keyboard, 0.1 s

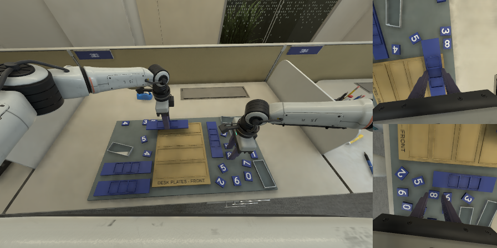R 203 523 248, 0 100 0, 2 0 100, 43. L -98 495 395, 0 100 -1, -5 1 100, 44. Base. Head 0 52. Camera 573, 0 79 61, 100 0 0

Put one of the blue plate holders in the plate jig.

L> d17 f3 w1 x6
